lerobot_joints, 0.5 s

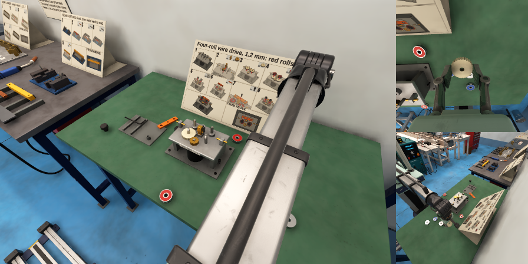R joints 1 95 149 149 0 -95 -1, 807 -16 114, 0 0 -100, 0 -100 0, 45. Torso joints 650. Base. Camera 343 -3 546, 58 37 -72, 52 -85 -2
{"j1.pos": 1.2, "j2.pos": 94.7, "j3.pos": 149.4, "j4.pos": 149.4, "j5.pos": -0.2, "j6.pos": -94.5, "j7.pos": -0.9, "grip.pos": 47, "t1.pos": 649.8, "forward.pos": 0.0, "left.pos": 0.0, "turn_left.pos": 0.0}

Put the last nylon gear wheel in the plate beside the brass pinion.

{"j1.pos": -7.3, "j2.pos": 99.6, "j3.pos": 123.7, "j4.pos": 123.7, "j5.pos": 0.0, "j6.pos": -99.6, "j7.pos": 7.5, "grip.pos": 37, "t1.pos": 649.8, "forward.pos": 0.0, "left.pos": 0.0, "turn_left.pos": 0.0}
